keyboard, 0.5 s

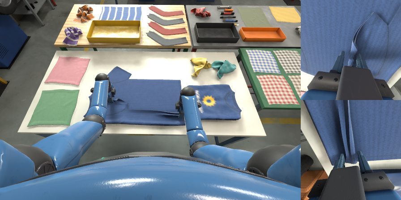R 204 865 358, 0 99 -12, 2 12 99, 42. L -279 865 474, 0 100 -2, -1 -2 -100, 40. Base. Head 0 62. Camera 1690, 0 88 47, 100 0 0

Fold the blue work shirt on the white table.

R> d1 r5 w35 i6 z4 L> d1 r5 w31 i4 z5
